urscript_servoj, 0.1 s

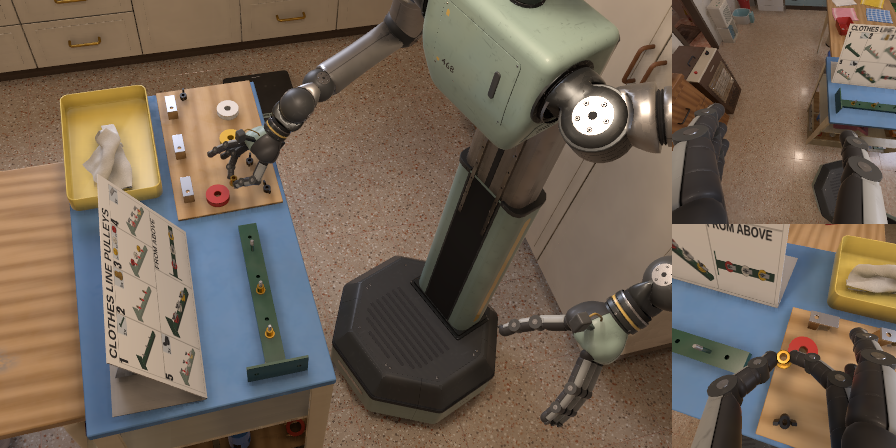R joints -27 24 0 121 -8 -51 116, 466 -312 113, 69 -5 -73, 0 -100 7, 10, tips 0 -15 144, 23 80 145, 0 12 146, -23 80 144. L joints 49 138 -61 137 -18 13 -173, 392 475 467, 72 -15 -68, -27 -96 -8, 126, tips 0 76 145, 23 -74 147, 0 -74 147, -23 -74 147. Torso joints 943. Base. Camera 912 602 1431, -36 -43 -83, -82 56 7
servoj([-0.4673, 0.4102, 0.0007, 2.1205, -0.1376, -0.8846, 2.0198]) # right
rq_move(235) # right
set_thumb([0.000, -0.015, 0.144]) # right
set_index([0.023, 0.080, 0.145]) # right
set_middle([0.000, 0.012, 0.146]) # right
set_ring([-0.023, 0.080, 0.144]) # right
servoj([0.8594, 2.4164, -1.0627, 2.3990, -0.3196, 0.2341, -3.0112]) # left
rq_move(0) # left
set_thumb([0.000, 0.076, 0.145]) # left
set_index([0.023, -0.074, 0.147]) # left
set_middle([0.000, -0.074, 0.147]) # left
set_ring([-0.023, -0.074, 0.147]) # left
set_torso([0.943])
set_base([0.000, 0.000, 0.0000])

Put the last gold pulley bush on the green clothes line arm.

servoj([-0.4010, 0.4041, -0.0653, 2.1053, -0.2255, -0.8848, 2.0079]) # right
rq_move(255) # right
set_thumb([0.000, -0.005, 0.140]) # right
set_index([0.023, 0.080, 0.144]) # right
set_middle([0.000, -0.003, 0.139]) # right
set_ring([-0.023, 0.080, 0.145]) # right
set_base([0.000, 0.000, 0.0003])
